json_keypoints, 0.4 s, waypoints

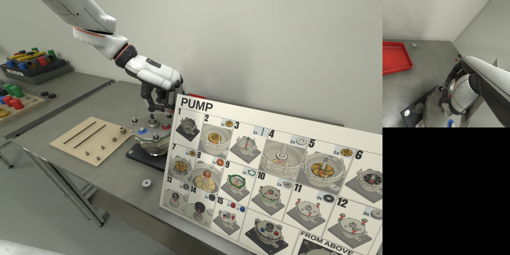R 591 -42 999, -4 -4 -100, 21 -98 3, 9, tips 25 45 154, 25 86 156, 9 64 89, -14 61 80, -31 59 72. Camera 136 -216 1321, 76 17 -63, 18 -98 -5
{"arm": {"points": [595.9, -36.6, 1119.1, 587.8, -27.5, 998.8, 593.8, -55.8, 999.8], "thumb": [25.1, 44.5, 154.1], "index": [25.2, 85.9, 156.0], "middle": [9.1, 63.7, 89.0], "ring": [-14.0, 60.9, 79.6], "little": [-30.9, 59.2, 72.1]}}

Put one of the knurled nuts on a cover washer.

{"arm": {"points": [596.9, -38.1, 1117.3, 588.5, -33.2, 997.3, 592.7, -52.7, 997.9], "thumb": [26.8, 54.7, 150.7], "index": [27.3, 76.4, 151.5], "middle": [9.1, 63.7, 88.9], "ring": [-14.4, 60.7, 79.1], "little": [-30.2, 59.2, 72.0]}}
